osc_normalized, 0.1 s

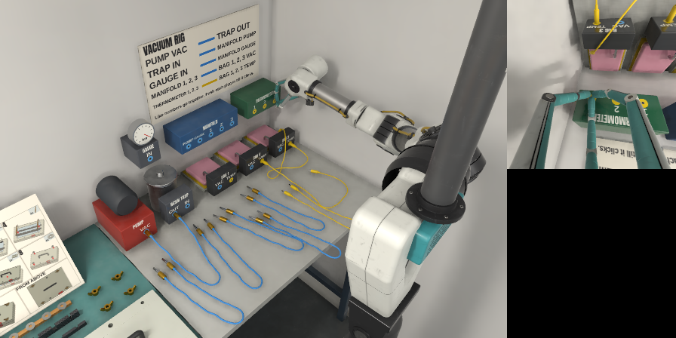R 772 -609 201, 62 -19 -76, 50 84 20, 3, tips 0 -9 199, 7 4 198, -6 3 198. Base. Camera -149 555 1101, 51 -57 -64, -74 -67 0

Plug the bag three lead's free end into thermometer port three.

[0.000, 0.000, 0.000, 0.000, 0.000, 0.000, 0.93, 0.000, 0.000, 0.000, 0.000, 0.000, 0.000, 0.000, 0.000, 0.000, 0.000, 0.000, 0.000]
